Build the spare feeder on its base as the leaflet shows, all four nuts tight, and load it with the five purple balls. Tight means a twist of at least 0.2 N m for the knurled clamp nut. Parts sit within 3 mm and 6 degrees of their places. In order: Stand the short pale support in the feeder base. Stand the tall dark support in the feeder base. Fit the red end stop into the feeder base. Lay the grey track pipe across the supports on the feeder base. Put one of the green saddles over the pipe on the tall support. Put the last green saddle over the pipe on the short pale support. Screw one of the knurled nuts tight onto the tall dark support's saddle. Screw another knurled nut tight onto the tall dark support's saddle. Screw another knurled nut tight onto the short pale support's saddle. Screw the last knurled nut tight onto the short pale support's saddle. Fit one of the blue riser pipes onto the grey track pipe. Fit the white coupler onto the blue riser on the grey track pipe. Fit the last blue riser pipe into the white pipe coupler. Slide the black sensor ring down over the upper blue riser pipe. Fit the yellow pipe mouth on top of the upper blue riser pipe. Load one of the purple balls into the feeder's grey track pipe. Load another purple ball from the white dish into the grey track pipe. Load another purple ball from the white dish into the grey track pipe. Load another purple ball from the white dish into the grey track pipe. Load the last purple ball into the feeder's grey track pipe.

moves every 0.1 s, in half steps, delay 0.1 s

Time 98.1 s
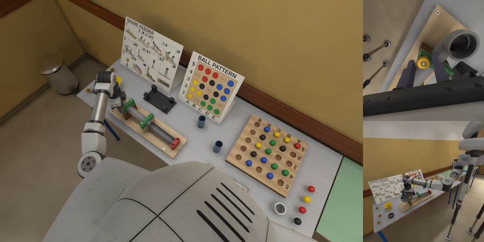C563 R420718383500600500465500594036e426666293

R500500500500396500500
R500500500500412500500
R500500500500434500464
R500500500500462500500
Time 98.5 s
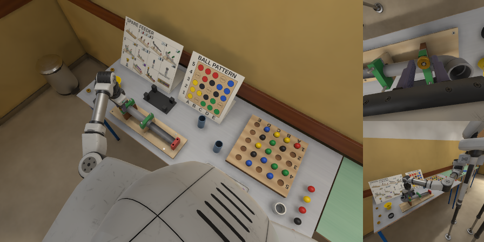C563 R420718383500600500417500556036e426667293

R500500500500482500500
hold
hold
hold
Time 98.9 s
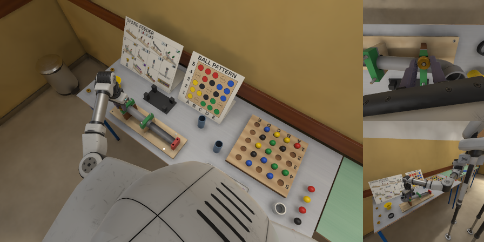C563 R420718383500600500408500539025e426667293

hold
hold
R503500500500526500500e500502503
R503500500500556500500
R503500500498584499500
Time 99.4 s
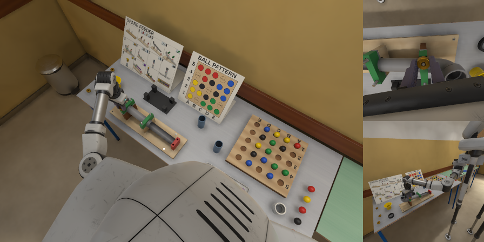C563 R420718383500600500413500550025e426667293

R503500500498604499500
R503500500498614499500
R503500500498616499500
R503500500498616499500e500498500
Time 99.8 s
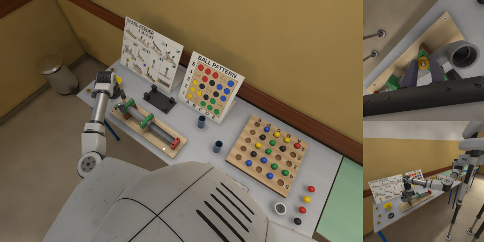C563 R420718383500600500479500598025e425665293

R503500500498616499500
R503500500498618499500
R503500500498618499500
R503500500498616499500
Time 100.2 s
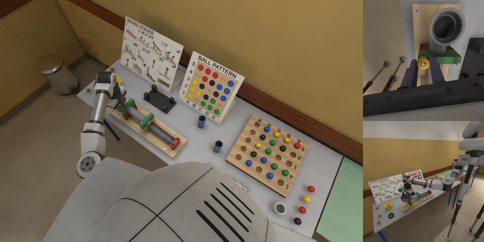C563 R420718383500600501549500587025e425664292

R503500500498616499500
R503500500498616499500
R503500500498618499500
R503500500498618499500e500498503
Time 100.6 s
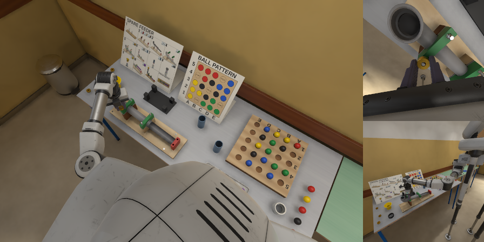C563 R420718383500600501599500512025e425662292

R503500500498616499500
R503500500498616499500
R503500500498616499500
R503500500498618499500
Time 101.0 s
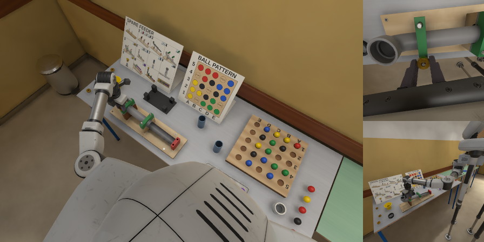C563 R420718383500600501576501435025e425661292

R503500500498618499500
R503500500498616499500
R503500500498616499500e502502501
R503500500497616497500
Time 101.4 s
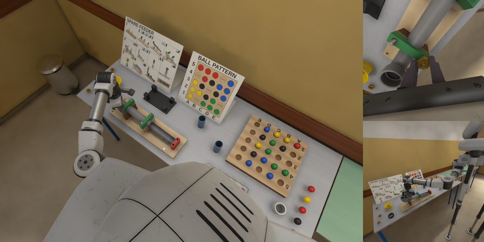C563 R420718383500600501503501400025e425660292

R503500500496616499500
R503500500498618499500
R503500500498614499500
R503500500498596499500
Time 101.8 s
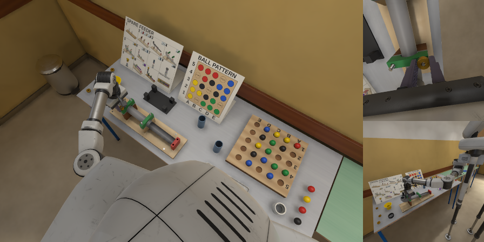C563 R420718383500600500429500430025e425659293

R503500500500574500500
R503500500500552500500e500508500
R503500500500534500511
R503500500498520499500
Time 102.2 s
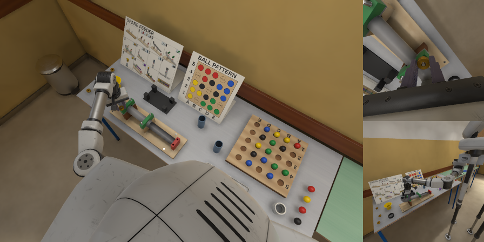C563 R420718383500600501407500463025e425660292

R503500500498510499500
hold
hold
hold
hold
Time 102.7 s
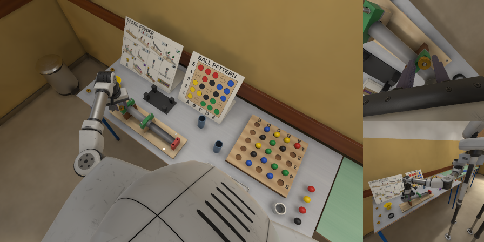C563 R420718383500600500406500467036e425660293

R498500499502476501500
R498500499502450501500
R500500500500422500500
R500500500500404500500
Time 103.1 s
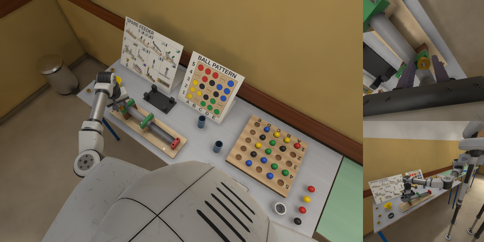C563 R420718383500600500421500439036e425660292

R500502500500394500500
R500500500500392500500
R500500500500392500500
R500500500500392503500
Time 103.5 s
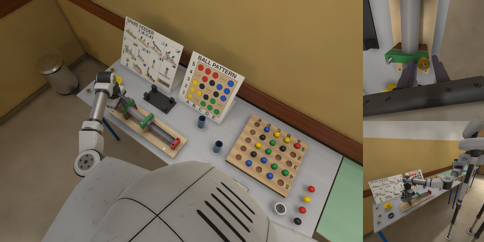C563 R420718383500600500486500401036e425660293

R500500500500392503500
R500500500502392501500
R500500500501392498500
R500500500500392500500
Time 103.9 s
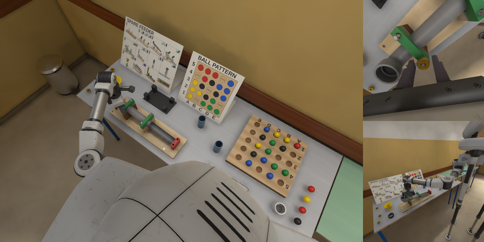C563 R420718383500600500560500420036e425661293

R500500500500392500500e502512501
R500500500502392501500
R500500500502392501500
R500500500500392503500
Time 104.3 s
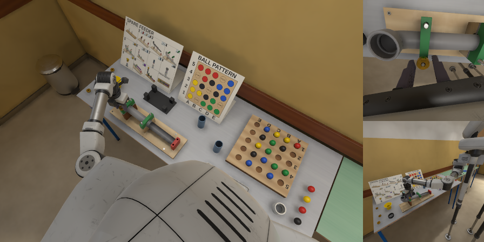C563 R420718383500600500599500486036e425662292

R500500500500392500500
R502500501500392500500
R500500500502392501500
R500500500502392501500
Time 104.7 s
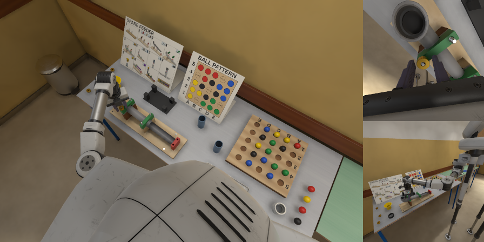C563 R420718383500600500580500560036e425663293

R500500500502392501500
R500500500500392500500
R500500500500392500500
R500500500500392500500
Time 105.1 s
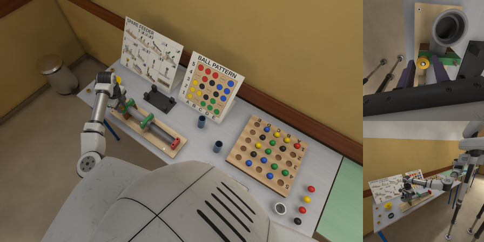C563 R420718383500600500514500599036e425664293

R500500500499392502500
R500500500499392502500e503516500
R500500500502392501500
R500500500502394501500
